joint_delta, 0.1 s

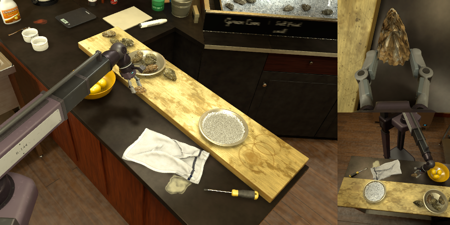R joints 27 123 127 -28 -90 -90, 655 -417 89, -22 -42 -88, -89 46 0, 39. Torso joints 762. Camera -454 -525 1093, 69 -3 -72, 2 -100 6

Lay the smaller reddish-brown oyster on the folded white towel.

R526478478482531450487 T501
